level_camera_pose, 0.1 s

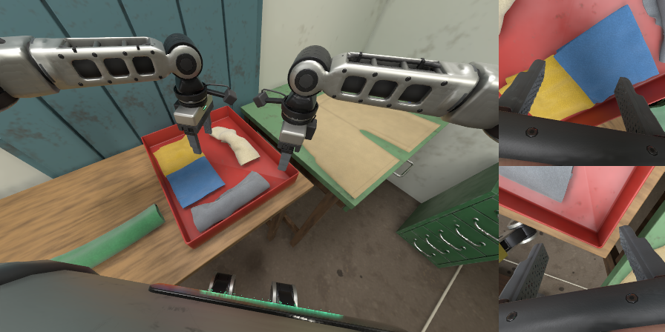R 95 330 297, -2 100 3, 27 -2 96, 76. L -133 328 352, -4 100 1, -20 0 -98, 74. Base. Head 8 52. Camera 1278, 0 79 61, 100 0 0
R524582324498600503527498596076 L467582338496600501480500402074 B500500500 E500500

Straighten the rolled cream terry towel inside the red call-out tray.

R519585328495600506542497591079 L466583348492600504472502404074
